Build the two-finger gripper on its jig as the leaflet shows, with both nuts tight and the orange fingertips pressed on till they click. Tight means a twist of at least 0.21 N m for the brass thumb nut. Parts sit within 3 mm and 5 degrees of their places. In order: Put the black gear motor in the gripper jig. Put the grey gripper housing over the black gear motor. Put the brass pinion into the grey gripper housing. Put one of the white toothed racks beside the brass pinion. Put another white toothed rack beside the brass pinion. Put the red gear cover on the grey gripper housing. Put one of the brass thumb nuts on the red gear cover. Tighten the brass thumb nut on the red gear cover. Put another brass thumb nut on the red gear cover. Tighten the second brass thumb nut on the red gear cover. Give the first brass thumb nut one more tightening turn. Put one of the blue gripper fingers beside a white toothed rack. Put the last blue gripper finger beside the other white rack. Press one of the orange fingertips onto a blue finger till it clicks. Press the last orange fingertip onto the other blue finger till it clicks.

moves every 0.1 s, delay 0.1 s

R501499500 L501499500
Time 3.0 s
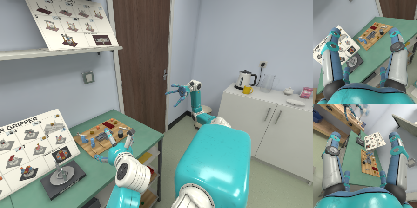C526 R527589460423515438438508578126t500427623i572500623m500572623r428500623e587650503 L459596356452530583581478555126t500573623i573500623m500427623r427500623e471619253

R501497500 L501497500
R501494499e502495500 L501494499e503494498
R501490499e505491500 L501490499e503491498
R502487499e505487499 L501487499e501488499
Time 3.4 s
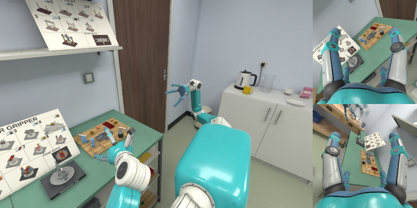C526 R527587460423514438438508578126t500427623i572500623m500572623r428500623e588648503 L460594356452530583581478554126t500573623i573500623m500427623r427500623e472616252

R501483500e505484499 L501483499e501486500
R500480499e505480499 L501479499e501482500
R501477499e504478499 L501477500e501479500
R501473500e503475500 L501474500e502476500
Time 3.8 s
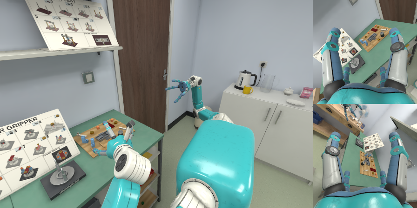C526 R528578460423515438438508578126t500427623i572500623m500572623r428500623e589639503 L460585356452530583581478554126t500573623i573500623m500427623r427500623e472608252

R501474500e503476500 L500475500e502477499
R501478499e503479499 L500478499e502480499
R500480500e503481498 L501479499e501481499
R500478500e503480498 L501478500e501480500
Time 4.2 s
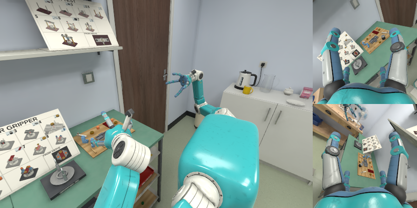C526 R528568460423515438438508578126t500427623i572500623m500572623r428500623e591628502 L460575356452530583581478554126t500573623i573500623m500427623r427500623e473598252

R501477500e503478499 L501477500e501479500
R501479500e503480499 L500479500e501481499
R500479499e502481499 L500479500e501481499
R500479499e502480499 L501479500e501480499
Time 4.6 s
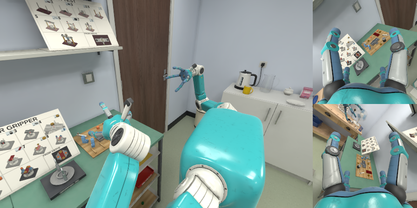C526 R527559460423514438438508578126t500427623i572500623m500572623r428500623e592619502 L460566356452530583581478554126t500573623i573500623m500427623r427500623e473589252

R501480500e503481499 L501480500e501481499
R501481500e503482499 L501481500e501483500
R500480500e502482499 L500480500e500483500
R500480500e502481499 L500480499e500482500
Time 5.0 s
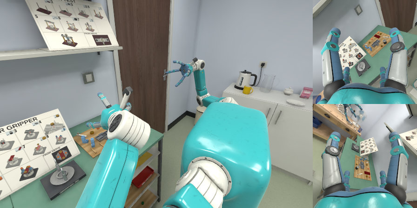C526 R527550460423515438438508578126t500427623i572500623m500572623r428500623e592610502 L460558356452530583581478554126t500573623i573500623m500427623r427500623e473580251

R501478500e502480499 L501478499e501480499
R501479499e502480499 L501479500e501480500
R500480499e502481499 L500480500e500482500
R500479500e502480499 L500479500e500481500
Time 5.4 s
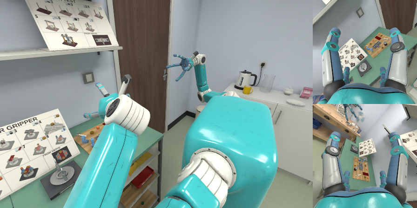C526 R527542460423515438438508578126t500427623i572500623m500572623r428500623e593601501 L460549356453530583581478554126t500573623i573500623m500427623r427500623e474571251

R500477500e502479500 L500478500e500480500
R501479500e502480500 L501479500e500481500
R501479500e502480500 L501479499e500482500
R500480500e502482499 L501480499e499483500
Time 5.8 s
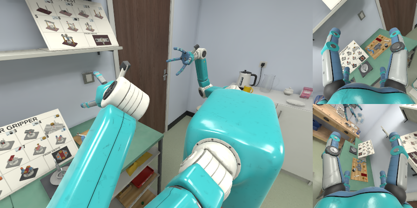C526 R527533460423515438438508578126t500427623i572500623m500572623r428500623e594592501 L460540356452530583581478555126t500573623i573500623m500427623r427500623e474562251

R500479499e502480499 L501478500e499481501
R501478499e502479500 L500478500e499480501
R501478500e502479500 L500478500e500481501
R501479500e502480500 L501479500e499481501
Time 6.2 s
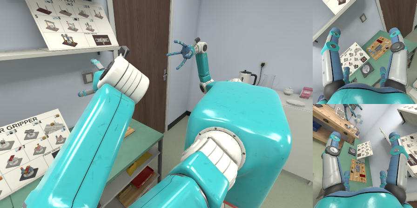C526 R527524460423515438438508578126t500427623i572500623m500572623r428500623e595582501 L459531356452530583581478554126t500573623i573500623m500427623r427500623e473554252

R501479500e502480500 L501479500e499481501
R501480500e502481500 L501480500e499483501
R500481499e502482500 L500481499e499484501
R500482499e502483499 L500482499e499485501
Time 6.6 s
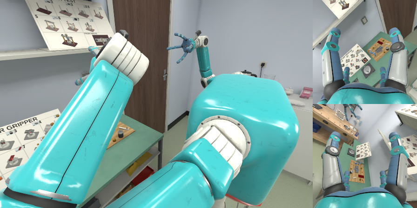C526 R527515460423515438438508578126t500427623i572500623m500572623r428500623e596574501 L459522356452530583581478554126t500573623i573500623m500427623r427500623e473546252

R501484499e504485499 L501484499e498487501
R501488500e504489499 L501488500e498491501
R501492500e502493500 L501492500e498495501
R500495500e502497501
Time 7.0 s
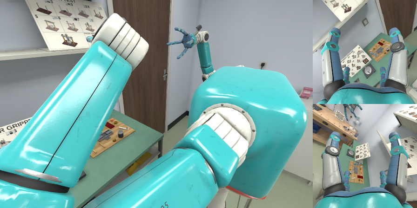C526 R527510460423515438438508578126t500427623i572500623m500572623r428500623e597568501 L460518356452530583581478555126t500573623i573500623m500427623r427500623e472541253

Re501499501
hold
hold
hold
B500500497
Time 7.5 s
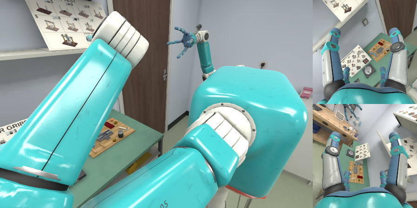C526 R527510460423515438438508578126t500427623i572500623m500572623r428500623e597568501 L460517356452530583581478554126t500573623i573500623m500427623r427500623e472541253

B501500490
B501500481
B501500473
R503499499 L501498500 B502499467
